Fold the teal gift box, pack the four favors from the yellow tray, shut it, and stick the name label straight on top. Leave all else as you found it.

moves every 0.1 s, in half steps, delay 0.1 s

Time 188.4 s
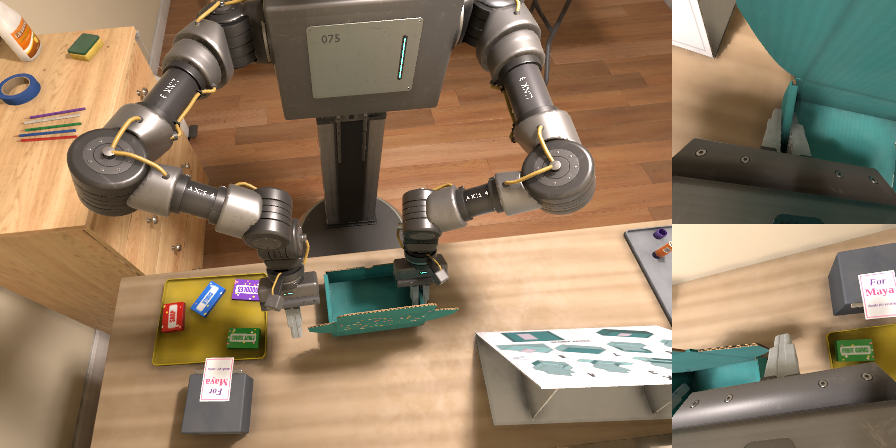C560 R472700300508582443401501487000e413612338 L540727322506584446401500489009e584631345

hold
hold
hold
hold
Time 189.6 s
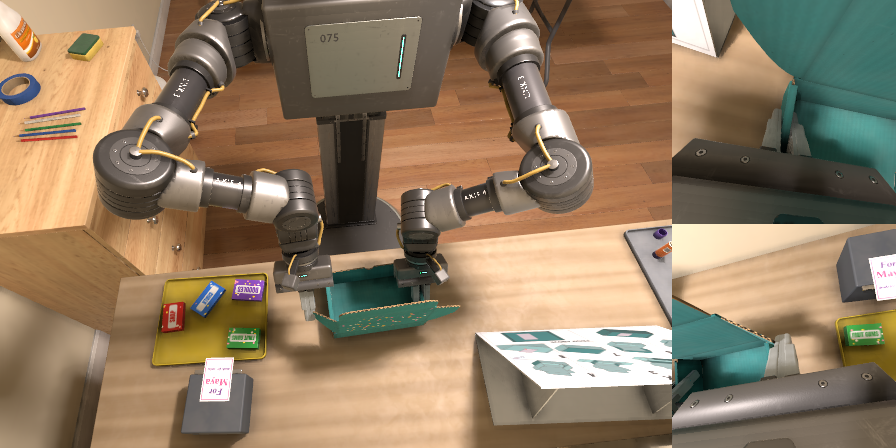C560 R479700310508581442401501488000e423611335 L541727322508584446401501487009e583632345

R568506513
R568504494e572492498
R559508480e559496499
R546510473
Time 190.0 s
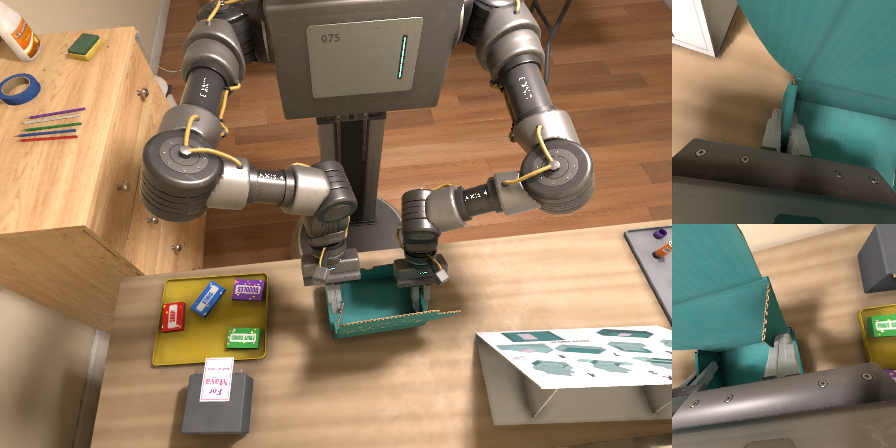C560 R493701312508582443401501487000e440610333 L540727322507584446401500488009e583631345

R538514470
R532514470
R522508480
hold
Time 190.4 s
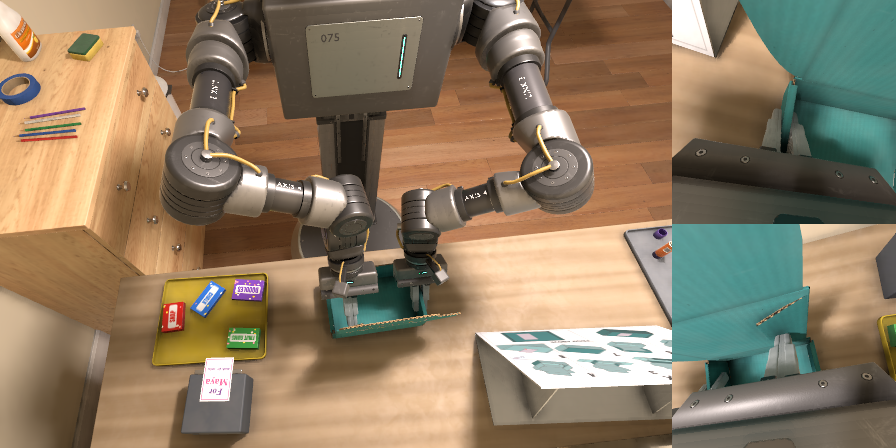C560 R500703306508582443401500488000e446612333 L540727322507584446401500488009e583631345

hold
hold
hold
R496496521
R493490544
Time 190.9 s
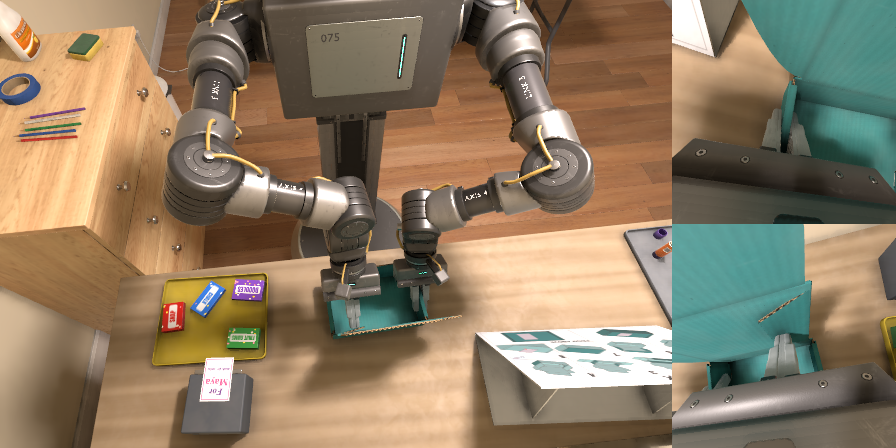C560 R501703306508582443401501487000e447612333 L540727322507584446401500487009e583631345

R492484559e526472505
R491480567e543450511 L500500503500502500517
R480466570e547426518
R460454567501502501520e531414522 L500500500
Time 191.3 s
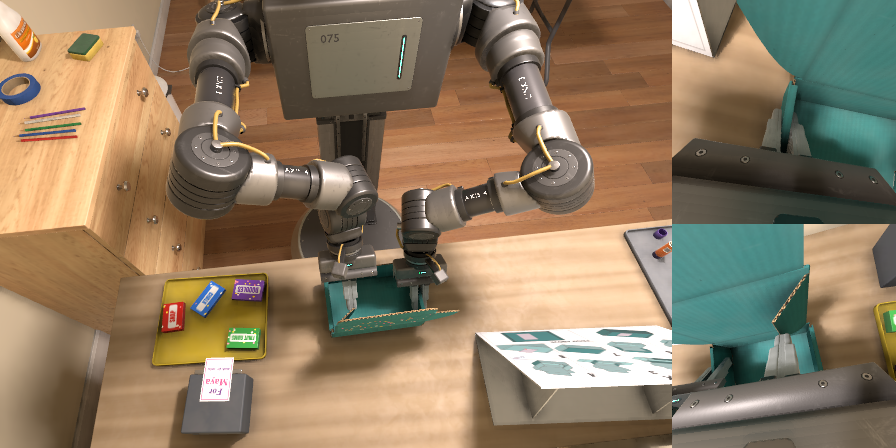C560 R500701317509581443401501487000e451607334 L540727322506584446401500489014e583632345

R416464543507506501500e459436510
R377484517513508501538e383470500 L499496501
R354498497514508500500e336492502 L493484504500498500500
R354502492514508500540 L489468509
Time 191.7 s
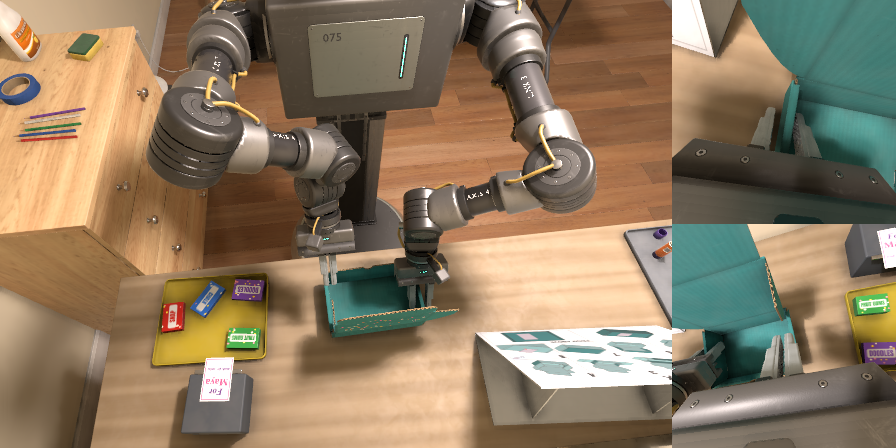C560 R485694326506584445400501490011e444595337 L540727323506584446401500489026e584631345

R357502494513508501530 L492446511e483452495
R360500500514510503534 L504430513500500500503e483422495
R364500499513510501500e313536571 L537426508497500500500e516414501
R367502496514508500523 L569432501496500499490
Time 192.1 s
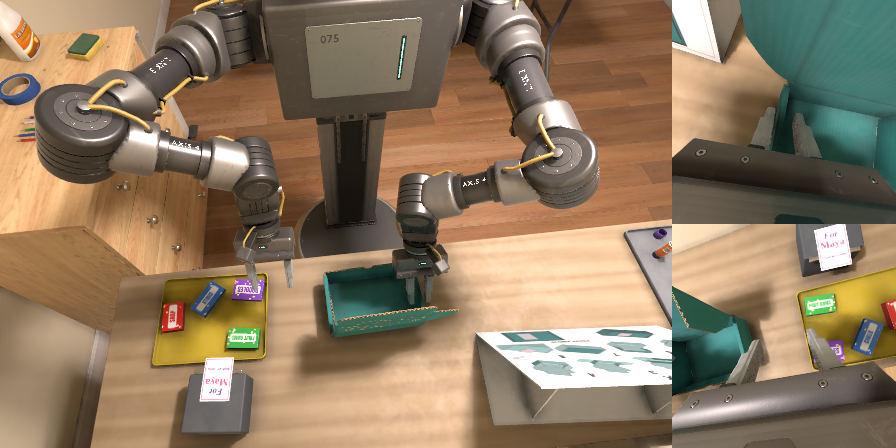C560 R455694325503588453400501496069e407596343 L539717324506584446401499489026e581622344

R363504492513508501500 L585444493496500499500
R371504491513508501512 L582458491497500500471
R400502494510506501500 L566468495
R432500495507504501500 L545474502
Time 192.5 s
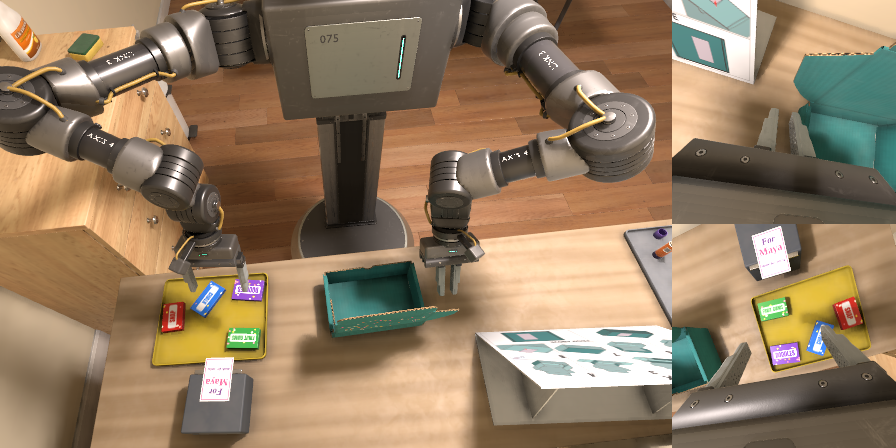C560 R427695324501593462400502502100e375604362 L554705324506582443401500489010e596610348

R462500496 L524482504
R480500497 L511492503
L506498500
L503500500
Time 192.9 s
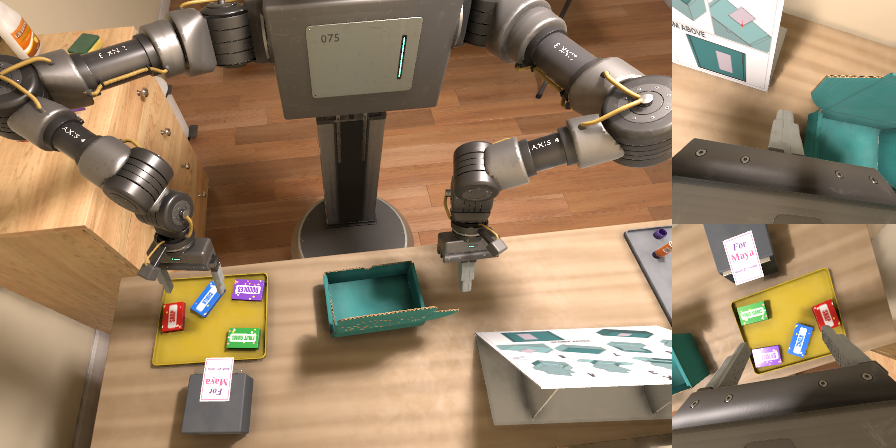C560 R417695323500594465400501504100e368606370 L560701324506582443401499489000e604607351

hold
hold
hold
R493524507501516499487
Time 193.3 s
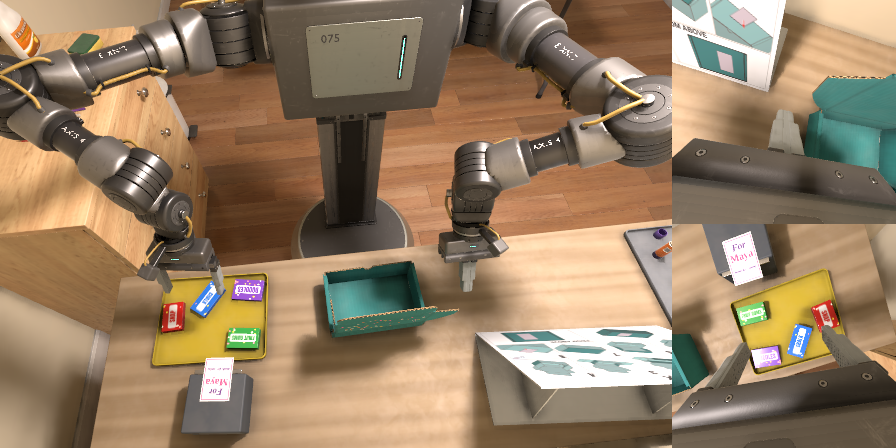C560 R417695323499594465400501504100e368606370 L561701324506582443401499489000e604607351

R486550517503534500466e510530482
R479578524504550499500
R478590529504556499460
R479578527503548500473
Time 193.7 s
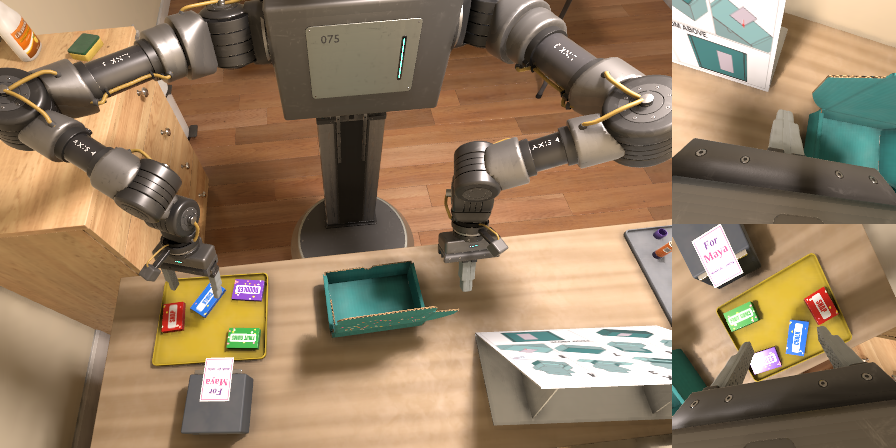C560 R415704326493594467403501525082e369611367 L561701324506582443401500489000e604607351

R485554521503536500500
R490530513503522500500
R497514506
R500504503500502500500
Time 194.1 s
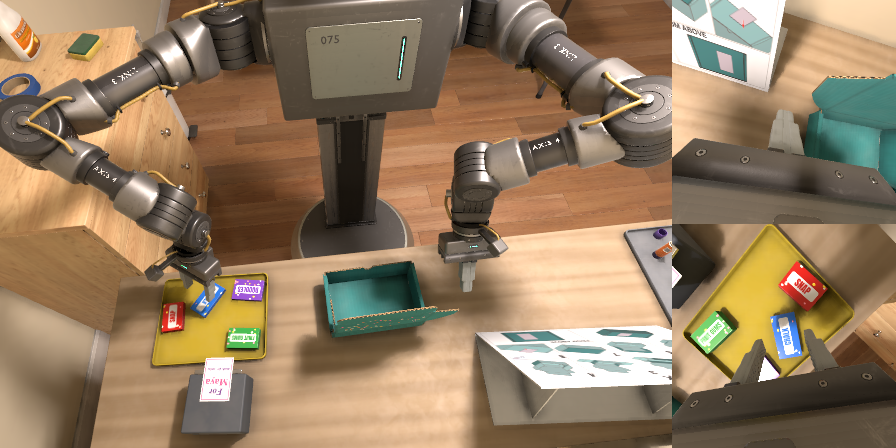C560 R412717330485595473414501550055e373618362 L561701324506582443401500489000e604607351

hold
hold
hold
R501522501500500500504
R503544503e500542500
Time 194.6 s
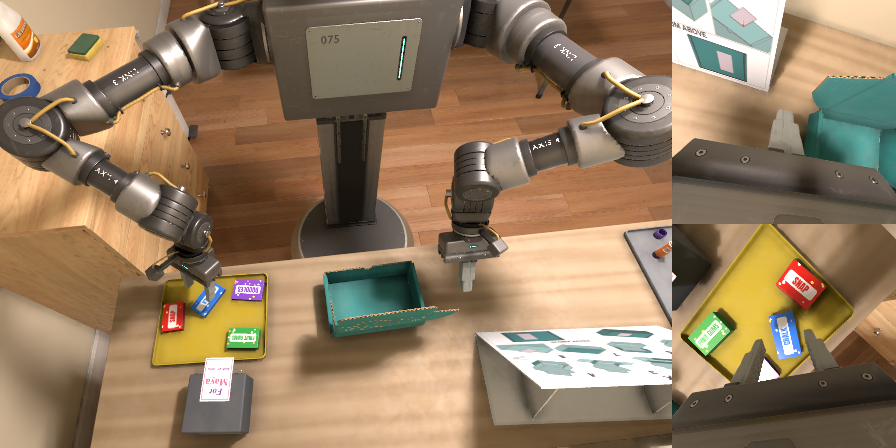C560 R411717331485595473414501551055e373618362 L561701324506582443401499489000e604607351

R501552501
R499548501
R500542500500500500497
R500536500
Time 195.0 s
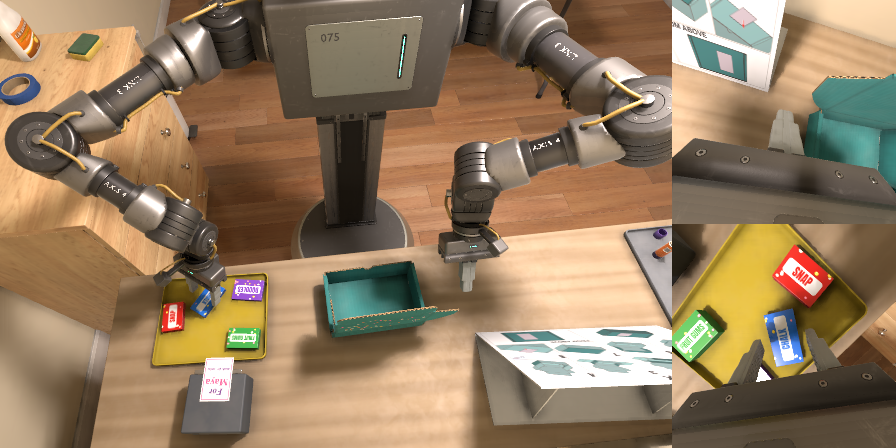C560 R412727331485595473414501551059e373626362 L561701324506582443401499489000e604607351

R500520500
hold
hold
R501500501499500499480
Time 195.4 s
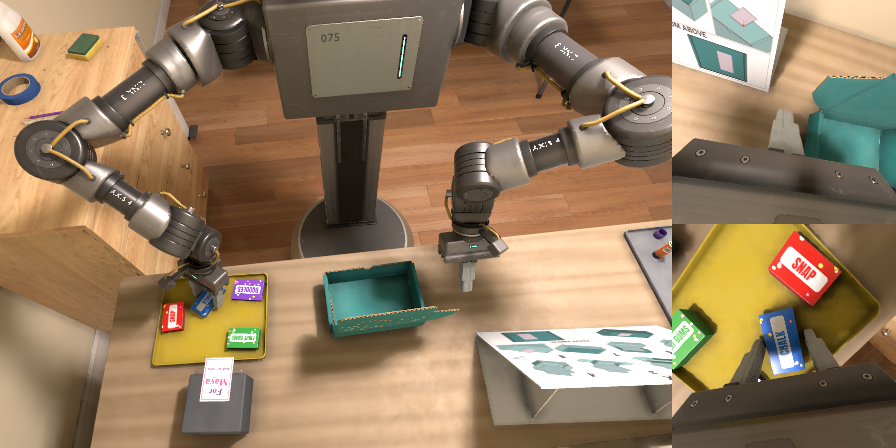C560 R411732331485595473414500551056e374629362 L561701324506582443401499489000e604607351

hold
hold
R500500500
hold
R500500500500500500490
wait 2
R500472500
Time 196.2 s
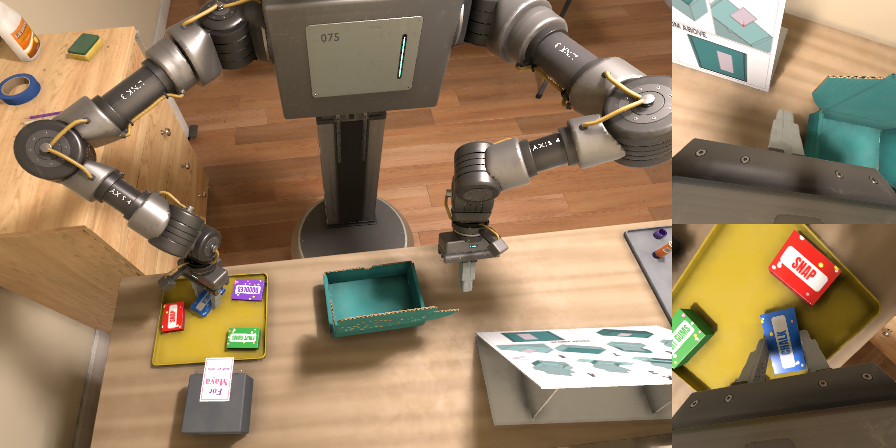C560 R412732331485595473414501551043e374629362 L561701324506582443401499489000e604607351

R506440500
R534414500500490500500
R569402501500480503500e541440459
R600406500500470503500e569436438
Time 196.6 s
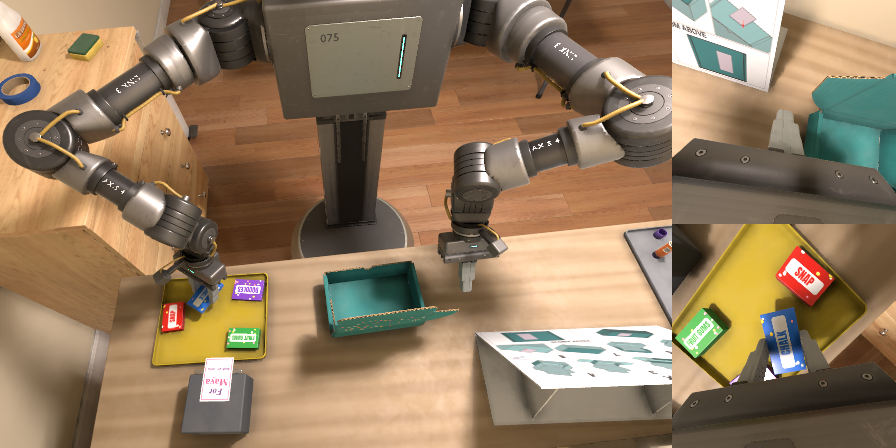C560 R414721331486595472413502549043e373624362 L560701324506582443401500489000e604607351

R622416502501464501500e590424431
R630436504501462501500e611426430
R636452504500460500500e620442435
R642482507500456500500e620476441
